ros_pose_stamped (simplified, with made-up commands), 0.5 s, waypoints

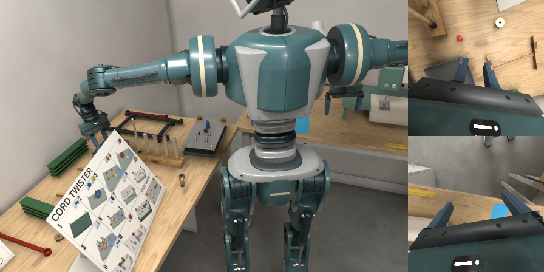R 273 -332 166, 0 0 -100, 0 100 0, 110. L 251 651 97, -21 -20 -96, -68 73 0, 34. Base. Camera -903 210 869, 84 2 -55, -3 -100 -7
right_pose: {position: {x: 0.2733, y: -0.3320, z: 0.1660}, orientation: {x: 0.000, y: 1.000, z: 0.000, w: 0.001}}
right_gripper: {position: 0.1100}
left_pose: {position: {x: 0.2506, y: 0.6511, z: 0.0973}, orientation: {x: 0.363, y: -0.920, z: 0.053, w: 0.136}}
left_gripper: {position: 0.0338}
base: {forward: 0.0000, left: 0.0000, turn_left: 0.000}

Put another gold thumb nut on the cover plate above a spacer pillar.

right_pose: {position: {x: 0.2733, y: -0.3321, z: 0.1659}, orientation: {x: 0.000, y: 1.000, z: 0.000, w: 0.001}}
left_pose: {position: {x: 0.1704, y: 0.6356, z: 0.0786}, orientation: {x: 0.421, y: -0.894, z: 0.066, w: 0.141}}
base: {forward: 0.0001, left: 0.0000, turn_left: 0.000}
